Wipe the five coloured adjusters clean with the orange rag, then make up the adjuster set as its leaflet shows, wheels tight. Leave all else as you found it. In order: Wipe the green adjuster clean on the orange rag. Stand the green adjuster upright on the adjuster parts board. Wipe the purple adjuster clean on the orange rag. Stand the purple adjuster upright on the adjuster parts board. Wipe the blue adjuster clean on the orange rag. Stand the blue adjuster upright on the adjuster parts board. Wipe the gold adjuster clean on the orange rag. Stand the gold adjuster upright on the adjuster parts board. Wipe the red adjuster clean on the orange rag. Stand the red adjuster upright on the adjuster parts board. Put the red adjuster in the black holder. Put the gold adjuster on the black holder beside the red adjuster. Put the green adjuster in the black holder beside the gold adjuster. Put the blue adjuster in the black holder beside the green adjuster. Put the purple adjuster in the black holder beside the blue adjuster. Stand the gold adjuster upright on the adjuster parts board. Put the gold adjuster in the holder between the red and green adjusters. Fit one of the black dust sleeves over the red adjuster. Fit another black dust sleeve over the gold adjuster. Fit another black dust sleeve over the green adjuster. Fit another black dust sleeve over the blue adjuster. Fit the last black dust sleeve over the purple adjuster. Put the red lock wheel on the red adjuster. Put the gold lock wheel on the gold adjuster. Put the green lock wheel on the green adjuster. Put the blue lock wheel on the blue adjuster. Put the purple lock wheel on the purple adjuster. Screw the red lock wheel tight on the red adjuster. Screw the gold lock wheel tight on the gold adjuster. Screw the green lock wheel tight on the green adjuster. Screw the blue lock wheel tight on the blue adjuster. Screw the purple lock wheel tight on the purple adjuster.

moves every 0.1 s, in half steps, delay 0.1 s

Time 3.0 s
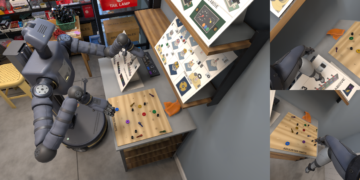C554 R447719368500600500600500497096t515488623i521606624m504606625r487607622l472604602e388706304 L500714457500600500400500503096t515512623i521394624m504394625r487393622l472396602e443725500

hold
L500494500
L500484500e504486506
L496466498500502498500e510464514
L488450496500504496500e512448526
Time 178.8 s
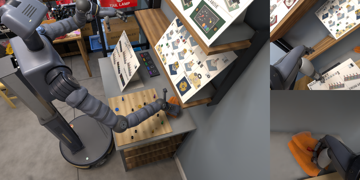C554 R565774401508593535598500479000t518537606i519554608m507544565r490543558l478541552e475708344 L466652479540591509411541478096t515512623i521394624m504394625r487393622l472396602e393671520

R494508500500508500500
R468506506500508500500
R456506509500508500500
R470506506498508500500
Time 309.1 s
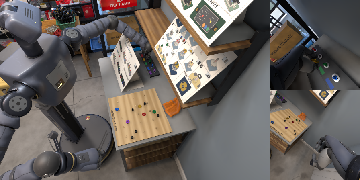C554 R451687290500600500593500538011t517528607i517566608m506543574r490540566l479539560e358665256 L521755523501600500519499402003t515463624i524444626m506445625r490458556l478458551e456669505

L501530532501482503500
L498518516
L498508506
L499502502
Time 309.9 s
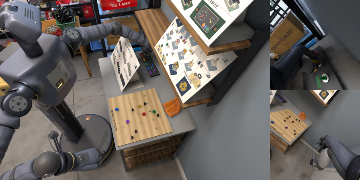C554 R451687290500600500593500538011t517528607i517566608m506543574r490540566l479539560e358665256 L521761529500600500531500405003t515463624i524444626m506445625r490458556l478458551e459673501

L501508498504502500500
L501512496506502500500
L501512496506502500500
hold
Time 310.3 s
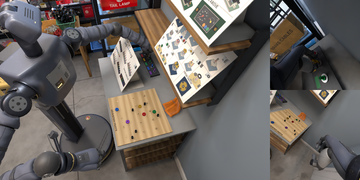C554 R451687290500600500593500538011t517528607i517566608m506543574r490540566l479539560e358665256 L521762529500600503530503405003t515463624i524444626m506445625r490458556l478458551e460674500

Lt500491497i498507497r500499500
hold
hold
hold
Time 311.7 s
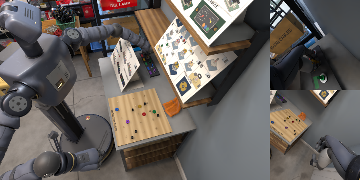C554 R451687290500600500593500538011t517528607i517566608m506543574r490540566l479539560e358665256 L521765529500600504529504405003t515463624i524444625m506445625r490457556l478458551e460675499

hold
hold
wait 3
Lt500495498i499503499m500502499
Lt500499500i500501500m500501500
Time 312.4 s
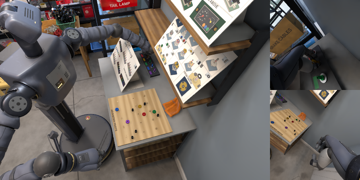C554 R451687290500600500593500538011t517528607i517566608m506543574r490540566l479539560e358665256 L521765529500600505529504405004t515464624i524444625m506445625r490457556l478458551e460675499

Lt500501500i500498500m500498500
Lt500503500i500497500m500497500
Lt500504500i500495500m500495500
Lt500507500i500491500m500491500r500501502l500501501
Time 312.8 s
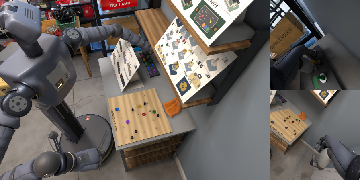C554 R451687290500600500593500538011t517528607i517566608m506543574r490540566l479539560e358665256 L521765529500600504529504404010t515467624i524442625m506442625r490457556l478458551e460675499

Li500490500m500490500r500500504l501502505
Lm500494500r500501504l500501503
Li500498500r500503504l501502505
Li500501500r500502504l500501504
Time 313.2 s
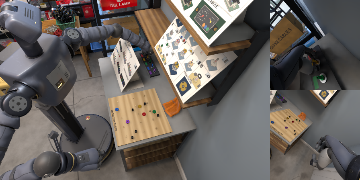C554 R451687290500600500593500538011t517528607i517566608m506543574r490540566l479539560e358665256 L521765529500600504529504404024t515472624i524433625m506434625r490459561l478460555e460675499

Lr500502504
Lr500500502l500500502
Lr500500502
Ll501500501
Lr500500502
L500498500t500502500i500498500m501498500
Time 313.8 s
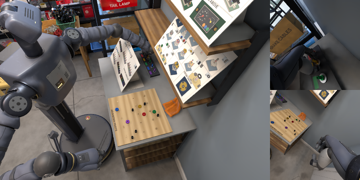C554 R451687290500600500593500538011t517528607i517566608m506543574r490540566l479539560e358665256 L521765529500600504529504404024t515473624i524434625m506434625r490460565l479461559e460675499

L500494500
L500486500
L501474498
L501464498
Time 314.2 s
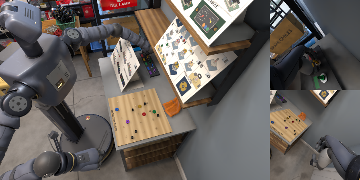C554 R451687290500600500593500538011t517528607i517566608m506543574r490540566l479539560e358665256 L521762529500600504529504404027t514475624i524432625m507432625r490460566l479461559e459674500

L500458496500502500500
L501458498502512501500
L500464504503528497500
L507476492504542495500
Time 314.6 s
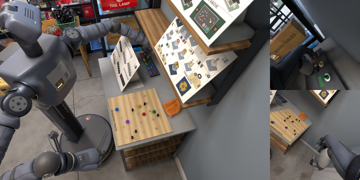C554 R451687290500600500593500538011t517528607i517566608m506543574r490540566l479539560e358665256 L521754529501600506520505402028t514475624i524432625m507432625r490460566l479461559e455668506

L521488461502552494500
L535496423499556497500e495486507
L544500393498556499500e511492493
L551502374496554500500
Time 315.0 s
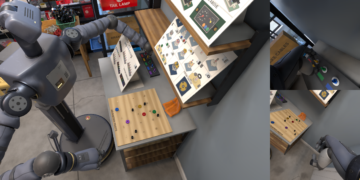C554 R451687290500600500593500538011t517528607i517566608m506543574r490540566l479539560e359665256 L528752515506600505481506402028t514475624i524432625m507432625r490460566l479461559e453665508

L553502368497554503500
L550498369496552505500
L547498366496552505500
L545498365499550504500e543510454
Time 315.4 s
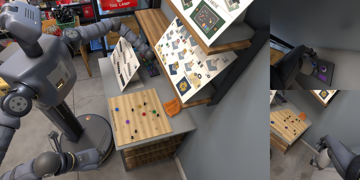C554 R451687290500600500593500538011t517528607i517566608m506543574r490540566l479539560e359665255 L539752486503600500445502417028t514475624i524432625m507432625r490460566l479461559e460668501

L546498363499550504500e545506448
L543496365500552504500e543506446
L541496366500552504500e540510442
L534496368501552503500e536508443
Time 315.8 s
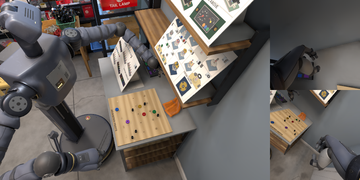C554 R451687290500600500593500538011t517528607i517566608m506543574r490540566l479539560e358665256 L548752457499600500417500444028t514475624i524432625m507432625r490460566l479461559e469670489

L523498372499552502500e533504446
L496500383500554500500
L463500397500556500500
L432502413500556500500
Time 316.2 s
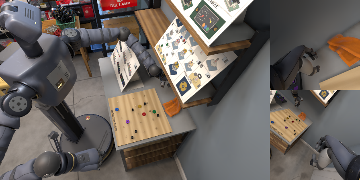C554 R451687290500600500593500538011t517528607i517566608m506543574r490540566l479539560e358665256 L547751432499600501402499480028t514475624i524432625m507432625r490460566l479461559e474670482

L409502428500558500500
L395504438498560499500e481492535
L391506443498558499500e481490534
L399514450497554501500
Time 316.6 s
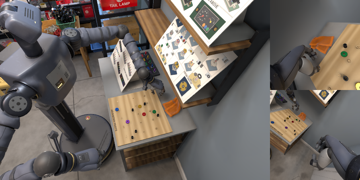C554 R451687290500600500593500538011t517528607i517566608m506543574r490540566l479539560e358665256 L527752417500600502403500523028t514475624i524432625m507432625r490460566l479461559e470669488

L411524457497550501500
L433530467497540501500
L455530477497526501500
L477524487497514501500
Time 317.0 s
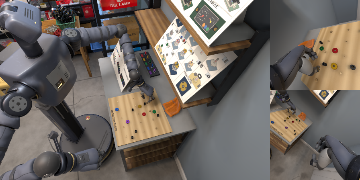C554 R451687290500600500593500538011t517528607i517566608m506543574r490540566l479539560e358665256 L512758410500600500414500550028t514475624i524432625m507432625r490460566l479461559e468671490

L491514495
L498506499
L500502500500500500500
L500500500
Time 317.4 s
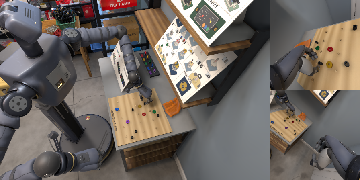C554 R451687290500600500593500538011t517528607i517566608m506543574r490540566l479539560e358665256 L510760409500600500415500553028t514475624i524432625m507432625r490460566l479461559e468673490

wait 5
L500508500
L502518501
L500530500
L500536500
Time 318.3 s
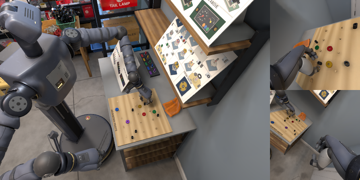C554 R451687290500600500593500538011t517528607i517566608m506543574r490540566l479539560e358665256 L511763409500600500415500553028t514475624i524432625m507432625r490460566l479461559e468675489

L500530500
L500516500
hold
hold
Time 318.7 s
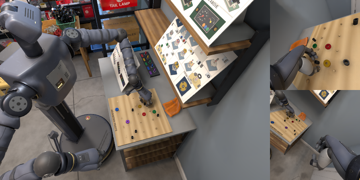C554 R451687290500600500593500538011t517528607i517566608m506543574r490540566l479539560e358665256 L511767409500600500415500553028t514475624i524432625m507432625r490460566l479461559e468677488

hold
L500500500t501495500i500503500m500504500
hold
Lt500495500i500503500m500504500
Lt500496500i500503500m500504500
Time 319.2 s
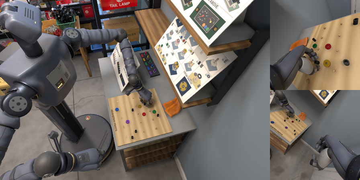C554 R451687290500600500593500538011t517528607i517566608m506543574r490540566l479539560e358665256 L511767409500600500415500552020t515470624i524435625m507435625r490460566l479461559e468677488

Lt500496500i500503500m500504500
Lt500496500i500503500m500504500
Lt500496500i500504500m500504500
Lt500496500m500504500
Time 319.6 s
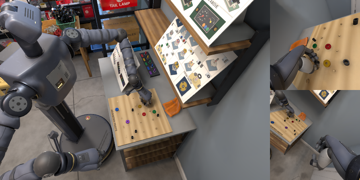C554 R451687290500600500593500538011t517528607i517566608m506543574r490540566l479539560e358665256 L511767409500600500415500552011t515466624i524439625m507440625r490460566l479461559e468677488

Lt500496500i500504500m500504500
Lt500501500i500504500m499500500
Li500504500m500499500
Lt500495498i499500499m500502499r500499499
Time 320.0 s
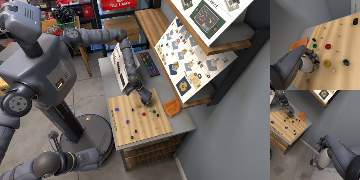C554 R451687290500600500593500538011t517528607i517566608m506543574r490540566l479539560e358665256 L511767409500600500415500553009t515466625i524442625m506441625r490460566l479461559e468677488

Lt501488497i499501499m500505499r500500497l500500498
Lt501492498i499499500m500503499
Li499502500m500503499r500500497l500500497
L500498500t500493498i499504499m499505498r500500497
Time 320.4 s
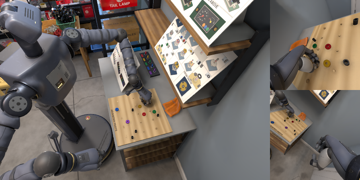C554 R451687290500600500593500538011t517528607i517566608m506543574r490540566l479539560e358665256 L511767409500600500415500553007t516463624i524440626m507441626r490460563l479461557e468677488

L500496500r500500497l501500498
L504484500500498500500r500500497l501499498e507484498
L509466499m500504498r500500497l500499498e508474503
L522448498500492500500
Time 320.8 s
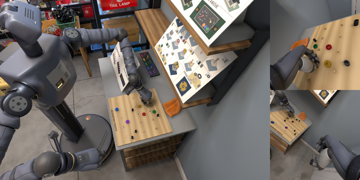C554 R451687290500600500593500538011t517528607i517566608m506543574r490540566l479539560e358665256 L512764409500600500414500552006t515463624i523441625m506442625r490460560l479460554e469674488

L539434493502486501500r500499498l500500498
L560434492502478501500
L583448494500470500500
L592468510500462500500r499499499l500499499
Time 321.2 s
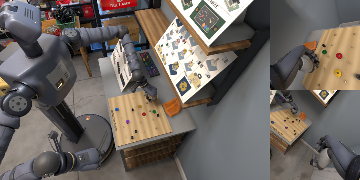C554 R451687290500600500593500538011t517528607i517566608m506543574r490540566l479539560e358665256 L524751408500600500407500538006t515463624i523441625m506442625r491459558l479460553e472669485

L591484536502456501500e516494474
L578496565502454501500e505494491
L561500590500452500500r500498499e497496508
L545502610501452498500e487496525
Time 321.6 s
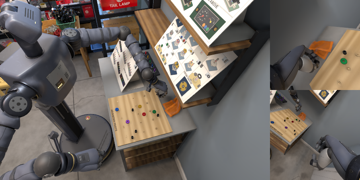C554 R451687290500600500593500538011t517528607i517566608m506543574r490540566l479539560e358665256 L541749420499600501400499505006t515463624i523441625m506442625r490458557l478459552e474668483

L537500620501452498500t499493498e482496532
L532500622501452498500e483498530
L524500622501452498500e480500531
L510502619503454499500e478498532
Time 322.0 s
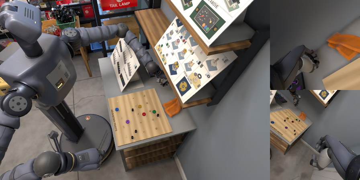C554 R451687290500600500593500538011t517528607i517566608m506543574r490540566l479539560e358665256 L547749446500600500405500470006t515463624i523442625m506442625r490457556l478459552e470668489

L493502619503454499500e477494534
L476502617503452499500
L464502617501452498500
L459502617503454499500
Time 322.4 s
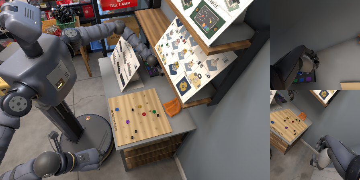C554 R451687290500600500593500538011t517528607i517566608m506543574r490540566l479539560e358665256 L543750471500600501421501439006t514463624i523442625m506442625r490457556l478459552e463667498

L457504618503454499500
L455504616503454499500
L455502618503454499500
L455500618503454499500e468484529
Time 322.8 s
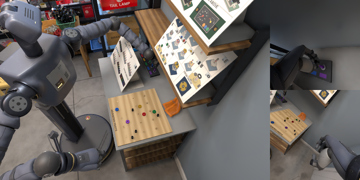C554 R451687290500600500593500538011t517528607i517566608m506543574r490540566l479539560e358665256 L534751496501600503446503416006t514463624i523442625m506442625r490457556l478459552e455665506

L455498618503456499500
L455498616503456499500
L453500615501456498500
L456500614498458499500
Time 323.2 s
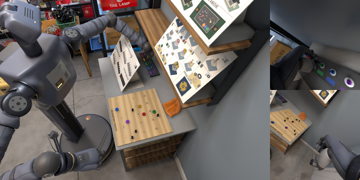C554 R451687290500600500593500538011t517528607i517566608m506543574r490540566l479539560e358665256 L524750521501600504476504403006t514463624i523442625m506442625r490457556l478459552e449663511

L462506610496464500500
L471512591495470502500
L480514565496478500500
L489512536497488501500t501491498i499504499m500505498r500500499l500499499
